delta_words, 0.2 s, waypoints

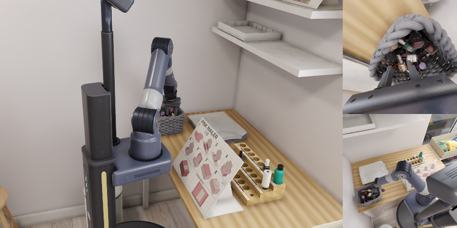R 42 910 1895, 8 93 35, -97 0 23, 39. Base. Camera 1034, 2 44 90, 100 -4 0

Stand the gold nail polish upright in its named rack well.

R down 7 away 3 tipnear 1 tipright 1 open 3 B500500500
